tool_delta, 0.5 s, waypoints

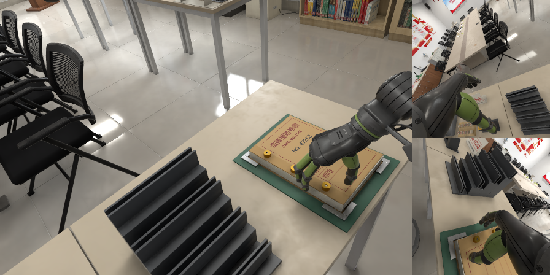R 177 509 385, 0 100 0, -100 0 5, 73, tips 15 4 125, 24 92 126, 6 92 125, -10 41 66, -21 39 59. L -151 27 219, 0 100 0, 84 0 -54, 96, tips 15 12 123, 21 -106 124, 4 -106 125, -13 -107 122, -28 -104 102. Camera 567, -11 66 74, 99 16 0

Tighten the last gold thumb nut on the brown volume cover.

R500500507500500500463t500519500i500480500m500476500r500500500l500500500 L500500500500500500500
